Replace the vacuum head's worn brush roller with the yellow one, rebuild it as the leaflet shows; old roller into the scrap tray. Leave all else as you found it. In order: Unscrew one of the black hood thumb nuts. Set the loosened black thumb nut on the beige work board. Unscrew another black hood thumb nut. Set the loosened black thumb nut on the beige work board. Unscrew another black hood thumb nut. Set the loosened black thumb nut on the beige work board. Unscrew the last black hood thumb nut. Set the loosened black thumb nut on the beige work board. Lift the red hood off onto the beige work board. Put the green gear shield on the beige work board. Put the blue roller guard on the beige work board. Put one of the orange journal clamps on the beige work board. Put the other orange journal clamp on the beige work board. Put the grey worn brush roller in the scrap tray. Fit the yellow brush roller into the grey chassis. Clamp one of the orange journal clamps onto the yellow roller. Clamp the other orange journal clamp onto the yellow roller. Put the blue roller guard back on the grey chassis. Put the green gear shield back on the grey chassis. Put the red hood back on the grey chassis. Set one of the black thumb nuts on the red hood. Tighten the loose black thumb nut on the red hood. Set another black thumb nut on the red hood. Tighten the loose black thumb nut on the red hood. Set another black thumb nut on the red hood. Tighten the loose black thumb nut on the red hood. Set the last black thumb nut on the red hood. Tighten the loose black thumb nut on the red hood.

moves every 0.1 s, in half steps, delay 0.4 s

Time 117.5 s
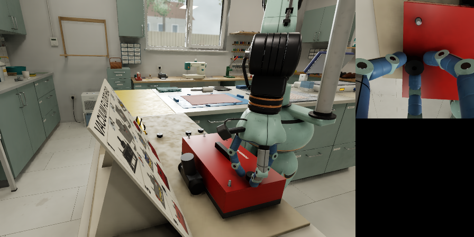C519 R540560339500600500514500599023t500481647i517510647m483510647e574454407

R500500500500414500500t500511496i489493493m514492493
R500500500500396500500i489492494m515493493
R498500501500390500500t500511495i487491493m516493492
R498500501500390500500t500512495i486490492m518492491
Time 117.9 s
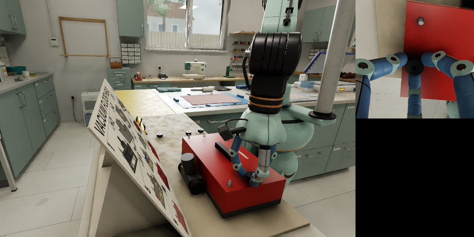C519 R540560339500600500498500600021t500481646i515509647m483509647e574454407

R500500500500390500500t500513494i485490491m518492490
R500500500500390500500
R500500500500392500500
R500498500500392500500
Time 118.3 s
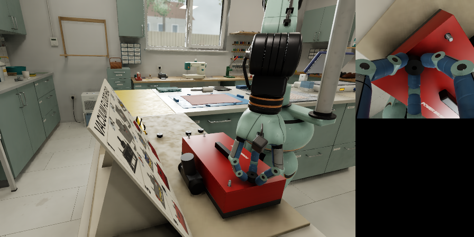C519 R540560339500600500427500568020t500482646i514509646m484508647e574454407

R500498500500392500500
R500500500500390500500
R500500500500390500500
R500498500500390500500
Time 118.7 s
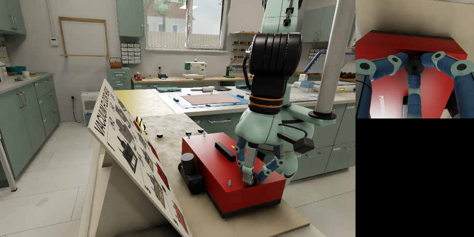C519 R540560339500600500401500483020t500482646i515509646m484508646e574454407

R498498501500392500500
R498498501500392500500
R498498501501392502500
R500498500501390502500
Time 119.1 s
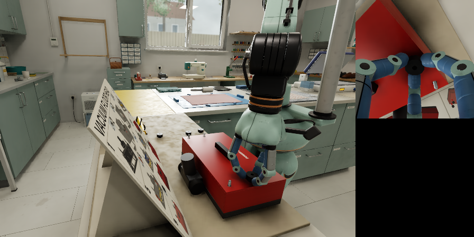C519 R540560339500600500437500422020t500482646i515509646m484509646e574454407

R500498500500390500500
R498498501500390500500
R500498500500390500500
R500498500500388500500
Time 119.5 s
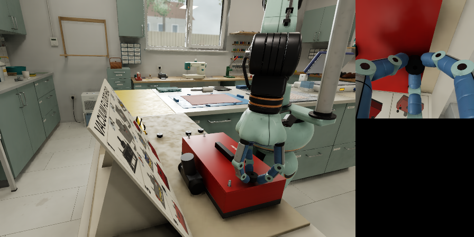C519 R540560339500600500513500401020t500482646i515509646m485509646e574454407

R500498500500388500500i484489490m517492491
R500500500500390500500
R500500500500390500500
R498500501500390500500
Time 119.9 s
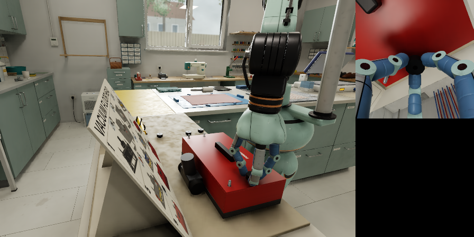C519 R540560339500600500587500451019t500483646i515509646m485509646e573454407

R498500501500392500500
R498498501498390501500
R499500503498398501500
R499500503500436500500
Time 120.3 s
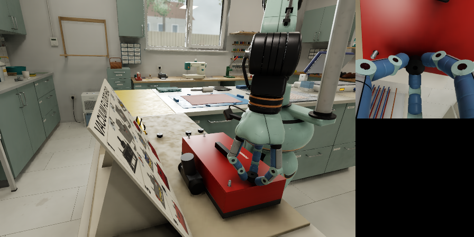C519 R540560338500600500595500530019t500483646i515509646m485509646e573455407

R498498501501476502500
hold
R498500501500500500500
hold
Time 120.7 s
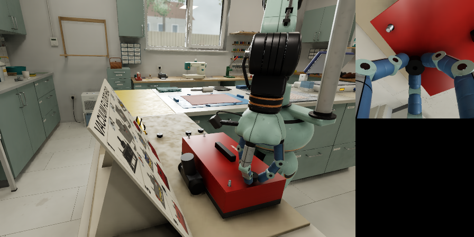C519 R540560339500600500563500577019t500483646i515509646m484509647e573454407

Rm518493491
Rt500509496i488491493m514495493
R498498501500502500500t500503499i496497498m505498498
R498498501500504500500t500499500i501501500m499500500
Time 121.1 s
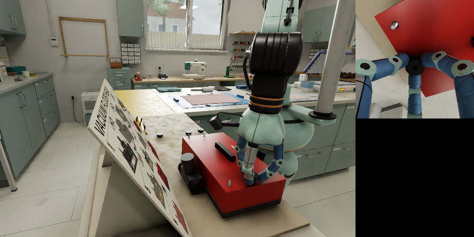C519 R540560338500600500562500579019t500483646i515509646m484509647e574454407

R500500500500504500500t500497500i503501500m497501500
R500500500500512500500t500495500i504502500m496502500
R500500500500548500500t500493500i506503500m494503500
R500500500500588500500m496502500
R500500500500606500500
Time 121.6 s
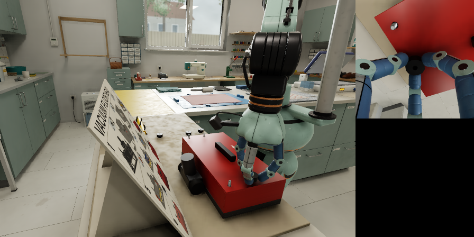C519 R540559338500600500563500578024t500481647i517510647m482510647e574454407

R503500501500610500500
R502500499500610500500
R500500500500610500500
R498500501500610500500
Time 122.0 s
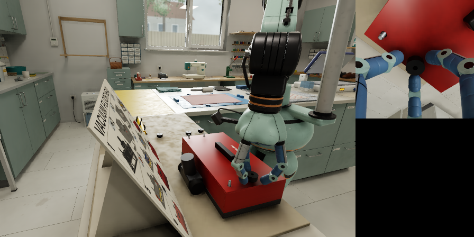C519 R540559338500600500594500533036t500474647i522513647m478513647e574454407

R498500501500610500500
R500500500500608500500
R502500499500610500500
R502500499499610498500
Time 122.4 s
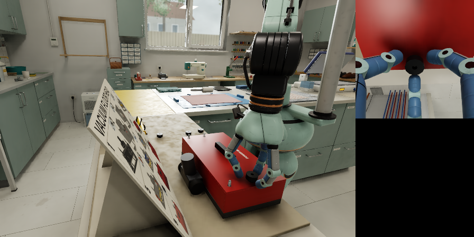C519 R540559339500600500584500445036t500474647i523513647m477513647e574454407

R500500500499610498500
R498500501500608500500
R498500501500608500500
R500502500500608500500
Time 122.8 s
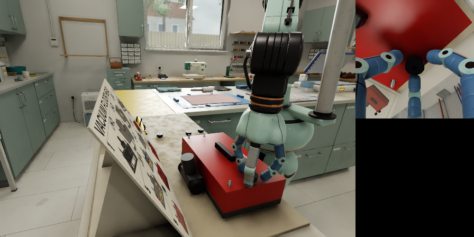C519 R541559338500600500526500404036t500474647i523513647m477513647e574454407

R499502498500608500500
R499500498500610500500
R500500500500610500500
R501500502500610500500
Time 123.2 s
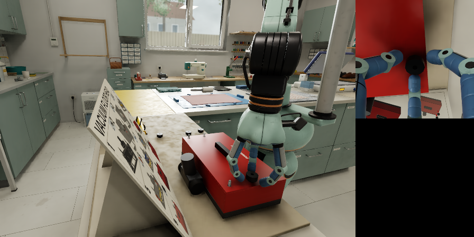C519 R540560339500600500440500420036t500474647i523513647m477513647e574454407

R501500502500610500500
R500500500498610501500
R499500498498610501500
R500500500500610500500
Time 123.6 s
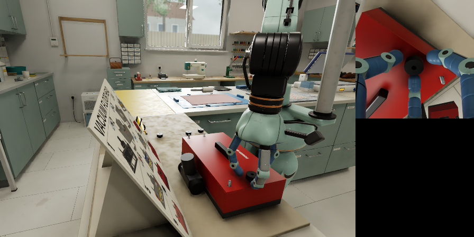C519 R540560339500600500401500489036t500474647i523513647m477513647e574454407

R500500500500610500500
R502500499500610500500
R502498499500608500500
R500498500500608500500
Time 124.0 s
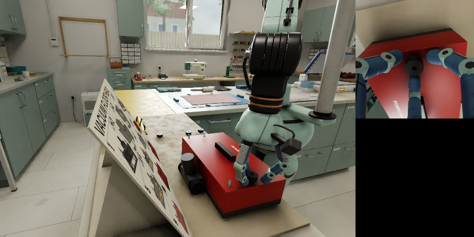C519 R540560339500600500425500566036t500474647i523513647m477513647e574454407

R498500501500600500500
R500500500500562500500
R500500500500524500500
hold
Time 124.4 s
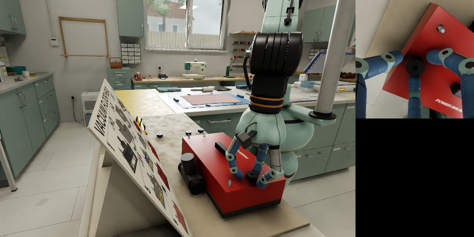C519 R540559338500600500487500599036t500474647i523513647m477513647e574454407

hold
Rt500505500i496497500m505497500
hold
R500500500500498500500t500505500i496497500m505497500
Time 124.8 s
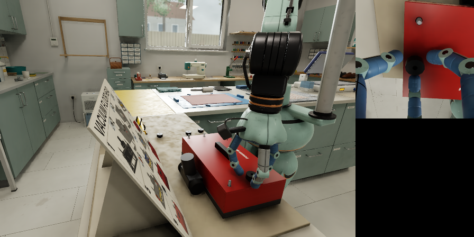C519 R540559339500600500515500599036t500474647i523513647m477513647e574454407

R500500500500496500500t500505500i495498500m505497500
Rt500505500i495498500m505497500
R501500502500490500500t500502500i495498500m501500499
R501500502500452500500i498499499m503498498
R500500500500412500500t500507497i493496496m510495495
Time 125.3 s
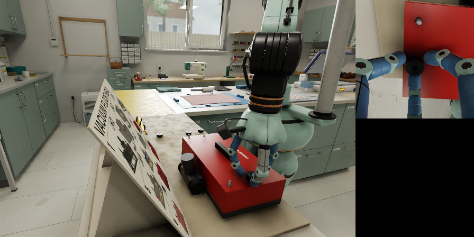C519 R540559339500600500513500599025t500480647i518510647m483510647e574454407

R500500500500394500500t500512494i488492492m516492492
R500500500500390500500t500515493i485490491m519491491
R498498501500390500500m518492491
R498498501500390500500t500513494i485489491
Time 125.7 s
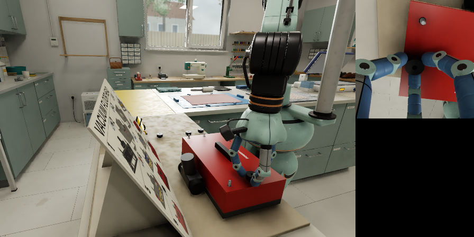C519 R540559339500600500480500598022t500481647i515510647m483508647e574454407

R498498501500388500500
R500498500500390500500
R499498498500390500500
R499498498500392500500
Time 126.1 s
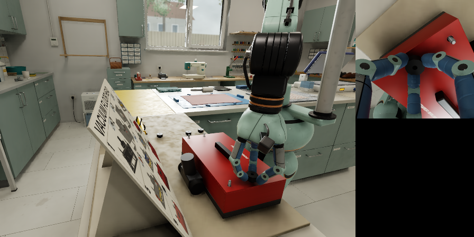C519 R540560339500600500420500561019t500482646i515510646m485507647e574454407

R499498498500392500500
R499498498500390500500
R500498500500392500500
R500498500500390500500i486489491m518494491
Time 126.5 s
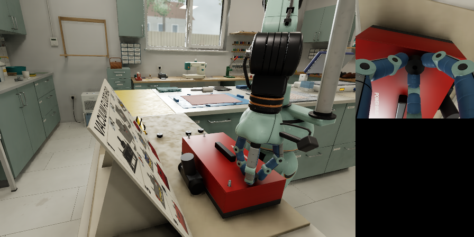C519 R540559339500600500401500483019t500482646i515509646m485507646e574454407

R500500500500388500500
R500500500500390500500
R500498500500390500500
R500498500502392499500
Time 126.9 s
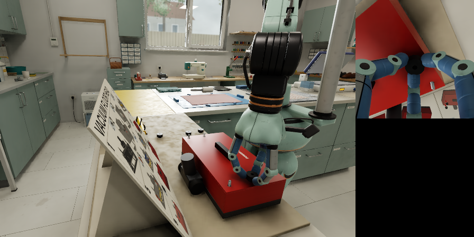C519 R540559339500600500445500417019t500482646i515509646m485507646e574454407

R502498499502392499500
R503498501500390500500
R501498502500390500500
R501498502500392500500
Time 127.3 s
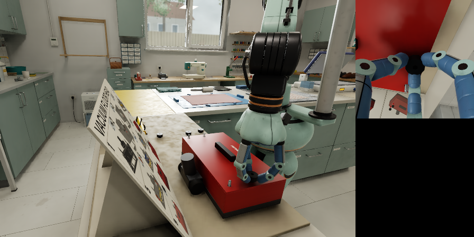C519 R540559339500600500524500403019t500482646i516509646m485508646e574454407

R501498502500390500500
R501500502500388500500
R501498502500390500500
R501498502500392500500
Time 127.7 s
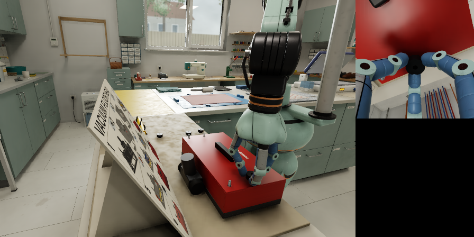C519 R540559338500600500591500460019t500482646i516509646m485508646e574454407

R501498502500392500500
R499498503501400502500
R499498503500436500500
hold
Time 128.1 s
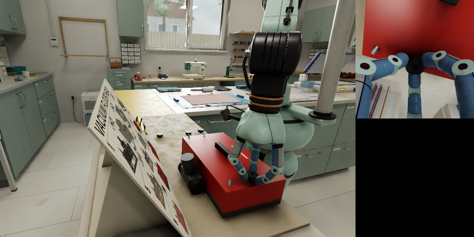C519 R540559338500600500595500531019t500482646i516509646m485508646e574454407

R498498501500496500500
hold
Rt500510496i489491494m513495494
R499498503498502501500t500503498i496497498m504498498
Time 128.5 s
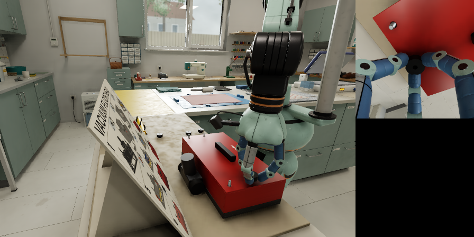C519 R541559338500600500562500579019t500482646i516509646m485508646e574454407

R499498503498504501500t500499500i501501500m499500500
R499498503500504500500t500497500i503502500m497502500
R500500500500512500500t500496500i504502500m496503500
R500500500500548500500t500493499i506503500m494505499
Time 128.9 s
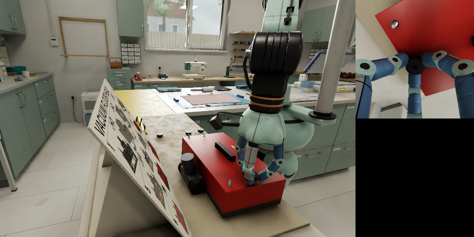C519 R541559338500600500562500579020t500482646i516509646m485508647e574454407

R500500500500586500500t500495500i504502500
R500500500500602500500m497502500
R500500500500606500500
R500500500500606500500
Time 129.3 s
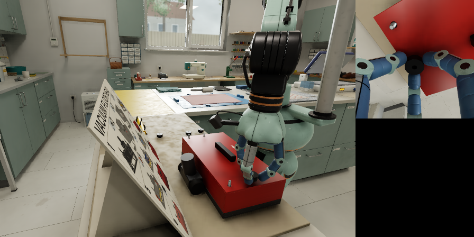C519 R540559339500600499574500567030t500476646i520511646m480511647e574454407

R500500500500608500500
R500500500500606500500
R500500500499606498500
R500502500499608498500
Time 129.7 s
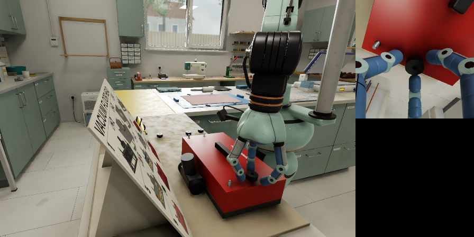C519 R540559339500600499600500505036t500474647i522513646m477513647e574454407

R500502500500608500500
R500500500500606500500
R500500500500608500500
R500500500499606498500
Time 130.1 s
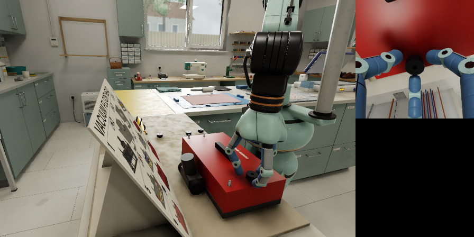C519 R540559339500600499573500432036t500474647i522513646m477513647e574454407

R500500500499608498500
R500498500500606500500
R501500497500604500500
R501500497500606500500
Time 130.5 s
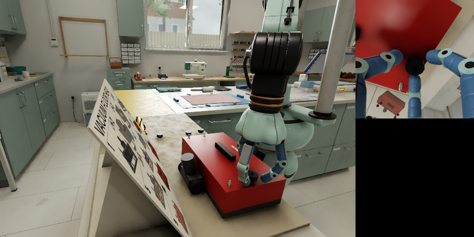C519 R540559339500600500491500400036t500474647i522513646m477513647e574454407

R500500500500600500500
R498498501500564500500
hold
hold
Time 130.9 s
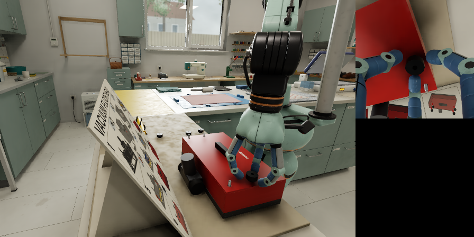C519 R541559338500600500430500429036t500474647i522513646m477513647e574454407

hold
Rt500505500i496498500m504497500
hold
R500500500500498500500t500505500i496498500m504497500
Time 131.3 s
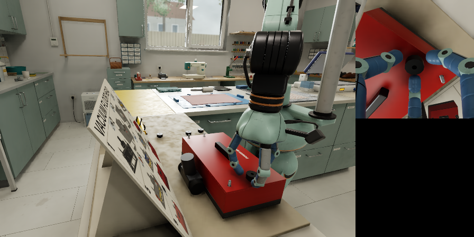C519 R540559338500600500408500460036t500474647i522513646m477513647e574454407

Rt500505500i496498500m505498500
R501500502500498500500t500505500i496498500m505498500
R501502502500490500500t500505500i496498500m505498500
R500502500500452500500t500501499i499499499m502499499
R500502500500412500500t500505497i493495496m507495496
